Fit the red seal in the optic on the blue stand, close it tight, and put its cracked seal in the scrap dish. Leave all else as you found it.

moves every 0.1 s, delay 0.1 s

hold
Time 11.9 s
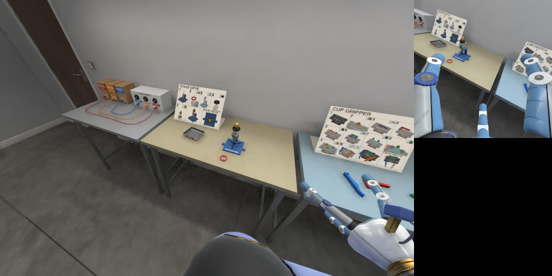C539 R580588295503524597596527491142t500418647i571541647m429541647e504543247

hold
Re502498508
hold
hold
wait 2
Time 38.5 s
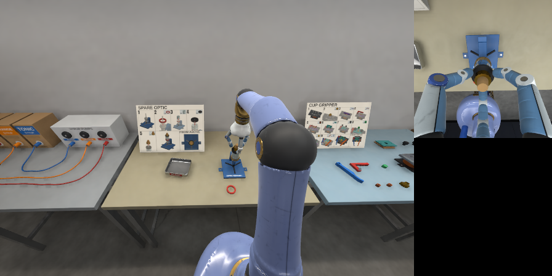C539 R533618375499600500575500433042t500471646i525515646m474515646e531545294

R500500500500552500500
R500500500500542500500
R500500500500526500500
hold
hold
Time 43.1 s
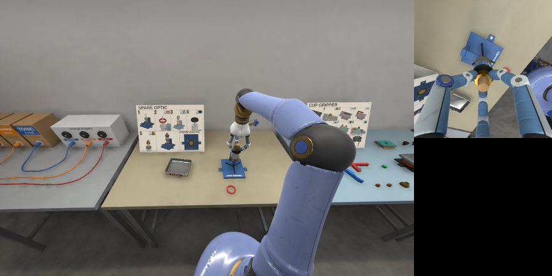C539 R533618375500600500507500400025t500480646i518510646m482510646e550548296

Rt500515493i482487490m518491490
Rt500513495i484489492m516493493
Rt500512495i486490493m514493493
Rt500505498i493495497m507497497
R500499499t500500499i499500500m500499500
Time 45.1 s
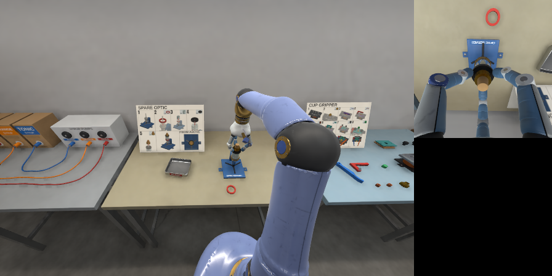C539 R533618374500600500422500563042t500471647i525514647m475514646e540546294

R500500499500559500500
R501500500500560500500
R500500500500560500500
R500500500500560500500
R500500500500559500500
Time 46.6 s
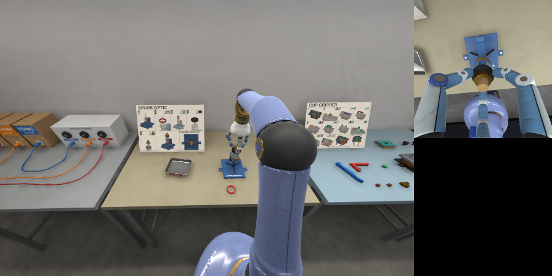C539 R533618375499600500567500426042t500471647i525514647m475514646e531545294

R500500499500552500500
R500500500500541500500
R501499500500526500500
hold
hold
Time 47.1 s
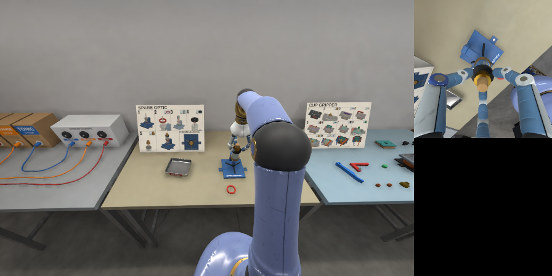C539 R533618374499600500510500401042t500471647i525514647m475514646e529545294

Rt500501500i499499500m501500500
Rt500505500i495497500m504498500
hold
Rt500505500i495497500m504498500
Rt500505500i495497500m504498500
Rt500505500i495497500m504498500
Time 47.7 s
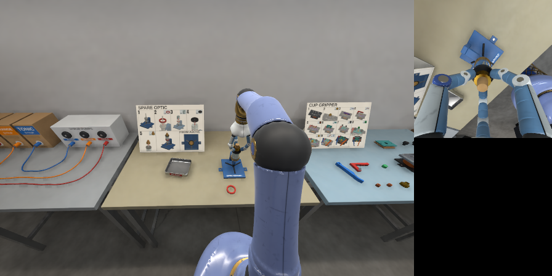C539 R533618374499600500511500401030t500477647i519511647m479512646e529545294

Rt500502500i495497500m504497500
R500500500500489500500t500505498i494496497m506496498
R499500500500474500500t500512495i485492492m514492493
R499500500500458500500t500518491i478487486m522488487
R499500500500447500500t500518491i477487486m522488487
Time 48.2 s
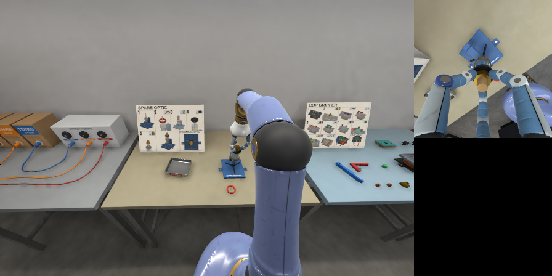C539 R533618374499600500544500410026t500479646i517510647m481511646e530545294

R499499500500442500500
R500499499500440500500
R500499499500439500500i478486486
R500499499500440500500
R500499499500440500500
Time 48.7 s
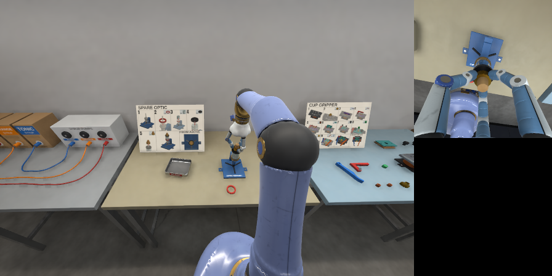C539 R533618375500600500600500498025t500480646i517510647m482511646e533545294

R500499499500439500500
R500499500500440500500
R500499499500440500500
R500499499499439500500
R500499500499440500500
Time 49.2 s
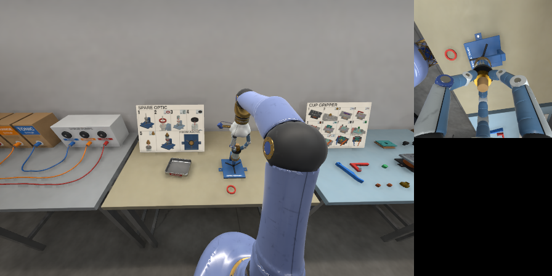C539 R533618374501600500546500589025t500480646i517510647m482511646e536545293

R501499500500440500500
R501499500500440500500e510501500
R501499500500440500500
R501499500500440500500
R500498500500439500500
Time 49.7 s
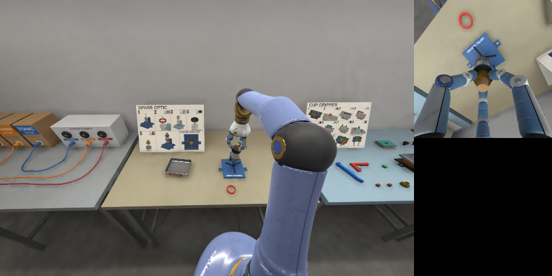C539 R533618374500600500441500581025t500480646i517510647m482511646e540546294

R500498500500439500500
R500498500500440500500
R500498500500440500500
R500499500500440500500
R500499500500440500500
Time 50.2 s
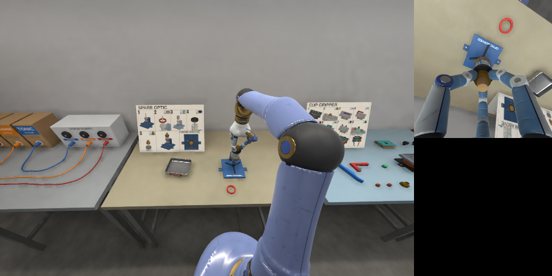C539 R533618374500600500401500483025t500479646i517510647m482511646e544546294

R499498501500440500500
R499498501500440500500
R499499501501439500500
R499499500501439500500
R499499500500447500500
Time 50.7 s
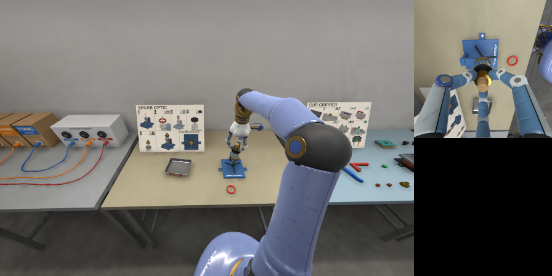C539 R533618374500600500471500404025t500479646i517510647m482511646e548547295

R499498500500458500500e510503502
R499498500500474500500
hold
R499499500500498500500
hold
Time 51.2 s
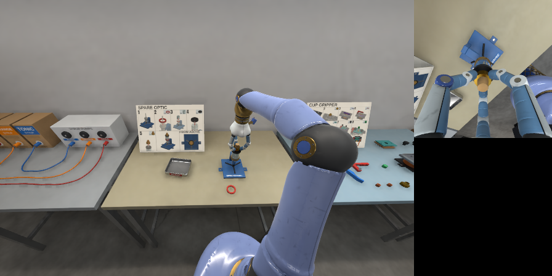C539 R533618374500600500512500401025t500480646i517510647m482511646e551548295

Rt500515493i479488487m519489489
Rt500507497i490494495m509495496
R499499500500502501500t500499500i500500501m500500501
R499499500500503500500t500499500i501500500m499500500
R500499500500504500500t500498500i501501500m498500500
R500500500500514500500t500498500i501501499m498501499
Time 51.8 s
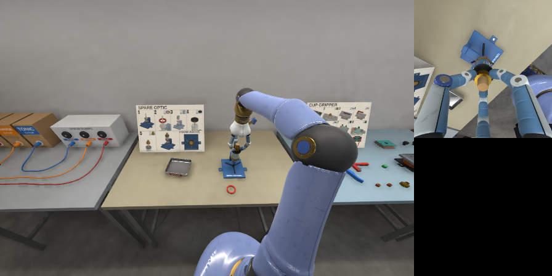C539 R533618374500600500509500400030t500477646i520511648m480512647e551548295

R500500500500528500500t500496500i502502499m497502500
R500500500500541500500t500495500i506504499m494503500
R500500500500549500500m496502500
R500500500500554500500t500497500i504502500
R500499500500555500500i501501500
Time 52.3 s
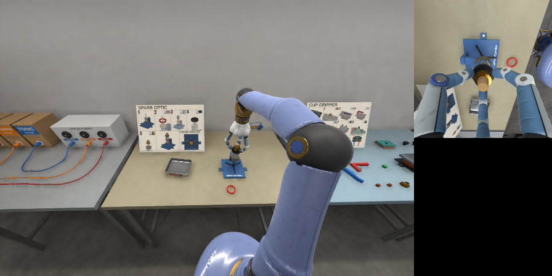C539 R533618374500600500439500421041t500472646i525514646m475514646e547547295

R500499500500555500500
R500499500500555500500
R500500500500555500500
R501500500500555500500
R501500500500549500500
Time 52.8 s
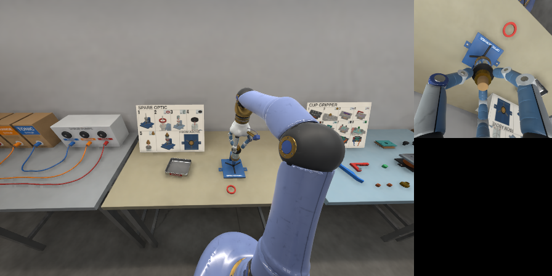C539 R533618374500600501401500511042t500471646i525515646m475515646e543546294

R500500500500540500500
R500500500500525500500
R500500500500511500500
hold
hold
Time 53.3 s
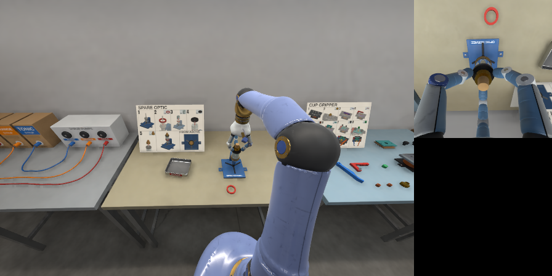C539 R533618374500600501413500549042t500471646i525515646m475515646e541546294

Rt500501500
Rt500505500i496498500m504498500
hold
Rt500505500i496498500
Rt500505500i496497500m504498500
Rt500505500i496497500m503498500
Rt500500501i496497500m503498500
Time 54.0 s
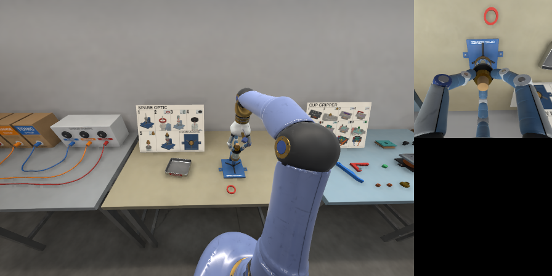C539 R533618374500600501413500549031t500478647i520512646m480512646e541546294

Rt500499500i500499500m504498500
Rt500503499i498499499m501499500
Rt500511496i489494495m509494496
Rt500516493i482490491m515491491
hold
R500499500500499500500i484491492
R500499500500489500500
R500499500500474500500
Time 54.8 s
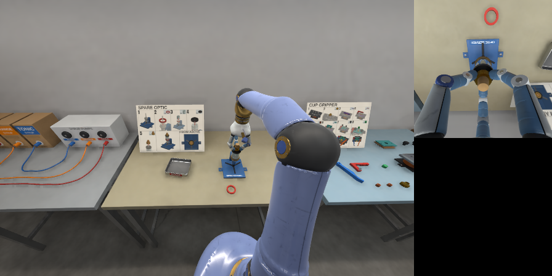C539 R533618374500600500412500547026t500480646i518511646m482510646e541546294

R500499500500459500500t500513494
R500499500500449500500t500515493i484488490m517491491
R500499500500445500500t500516493i481487489m519489490
R501499500500444500500t500518491i479486487m521488488
R501499500500443500500
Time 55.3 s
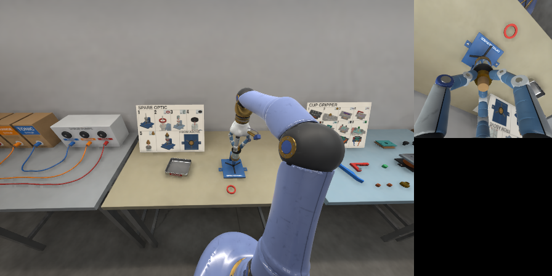C539 R533618374500600500406500466025t500480646i518511646m482510646e545546294

R500499500500443500500
R500499500500444500500e511502501
R500499500500444500500
R500499500500450500500
R499499500500459500500
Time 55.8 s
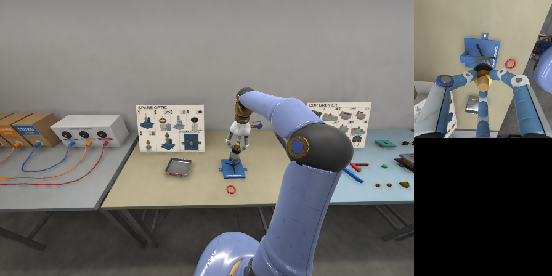C539 R533617374500600500481500402025t500480646i518511646m482510646e549548295

R500499500500475500500
R500498499500490500500
R499497499t500517492
R499496500t500513495i485490492m515492493
hold
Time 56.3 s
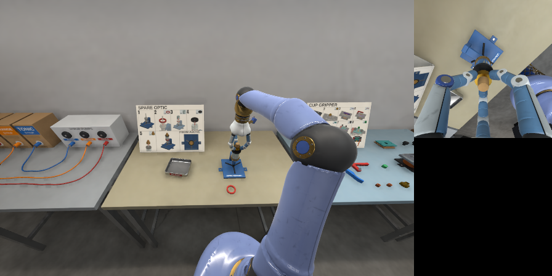C539 R533617374500600500512500401025t500480646i518511646m482510646e550548295

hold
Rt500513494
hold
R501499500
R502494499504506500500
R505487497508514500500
